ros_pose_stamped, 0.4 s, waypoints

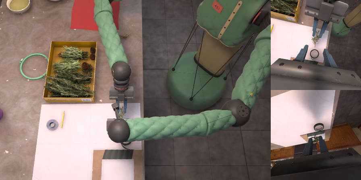R 905 -16 1051, 44 43 -79, -71 71 0, 21. L 956 37 1117, -32 -32 -89, -71 71 0, 52. Camera 1171 303 2247, -30 -27 -92, -70 71 2
right_pose: {position: {x: 0.9045, y: -0.0161, z: 1.0514}, orientation: {x: -0.363, y: 0.873, z: 0.123, w: 0.300}}
right_gripper: {position: 0.0210}
left_pose: {position: {x: 0.9564, y: 0.0374, z: 1.1171}, orientation: {x: 0.373, y: -0.899, z: 0.088, w: 0.214}}
left_gripper: {position: 0.0519}

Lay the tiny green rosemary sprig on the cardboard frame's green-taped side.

right_pose: {position: {x: 0.9045, y: -0.0156, z: 1.0514}, orientation: {x: -0.363, y: 0.874, z: 0.123, w: 0.300}}
right_gripper: {position: 0.0001}
left_pose: {position: {x: 0.9320, y: 0.0149, z: 1.0512}, orientation: {x: 0.372, y: -0.898, z: 0.089, w: 0.217}}
